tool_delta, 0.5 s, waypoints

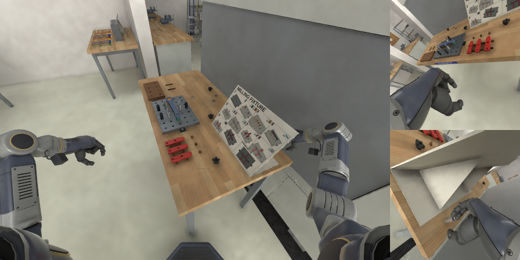R 465 600 461, 11 99 13, -74 0 67, 32, tips 15 24 124, 24 70 125, 6 70 125, -10 40 66, -21 39 60. L -398 493 321, 0 100 0, -44 0 -90, 20, tips 15 -22 124, 15 -71 126, 6 -43 74, -10 -40 66, -21 -39 59. Base. Head 0 46. Camera 1531, 0 72 70, 100 0 0

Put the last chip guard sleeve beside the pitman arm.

R484534514500500500499t500500500i500500500m500500500r500500499l500500500 L500500500500500500499t500500500i500500500m500500500r500500500l499500500 B500500500
